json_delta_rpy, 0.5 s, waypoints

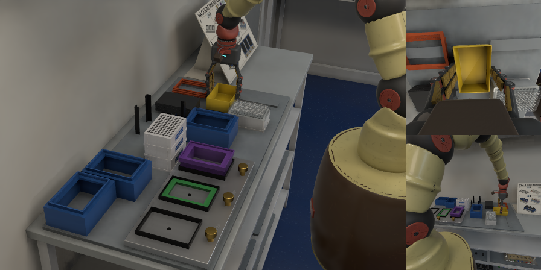R 480 -475 918, 0 0 -100, -97 25 0, 84. Base. Camera 443 1133 1752, 5 -84 -53, -100 -8 3

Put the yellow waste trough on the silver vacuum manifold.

{"arm": {"position": {"x": 1.1, "y": 4.5, "z": 69.6}, "rotation": {"roll": 0.1, "pitch": 0.0, "yaw": 0.5}, "grip": 0.59}, "base": {"forward": 0.0, "left": 0.1, "turn_left": 0.0}}
